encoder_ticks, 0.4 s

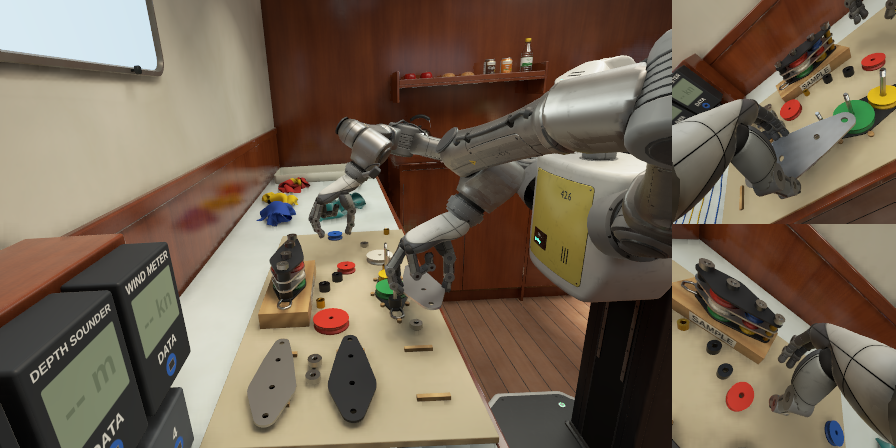R joints 90 59 -65 104 -110 83 -115, 626 -122 935, 0 0 -100, 100 0 0, 52, tips 13 17 134, 26 85 136, 7 85 135, -11 44 71. L joints 121 75 -100 136 -104 69 -89, 460 174 924, 3 1 -100, -100 -1 -3, 68, tips 11 -6 134, 26 -89 136, 7 -92 135, -11 -47 60. Torso joints 531. Base. Camera 593 818 1269, 3 -95 -32, -100 -1 -6
3070,2714,1309,3226,797,2988,740,52,13,17,134,26,85,136,7,85,135,-11,44,71,3423,2904,911,3598,865,2835,1032,68,11,-6,134,26,-89,136,7,-92,135,-11,-47,60,531,0,0,2048

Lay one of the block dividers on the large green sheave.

3069,2714,1309,3227,796,2987,741,52,13,17,134,26,85,136,7,85,135,-11,44,71,3454,2720,948,3490,916,2860,1102,53,13,-37,130,25,-74,133,7,-76,132,-11,-47,60,532,0,0,2048
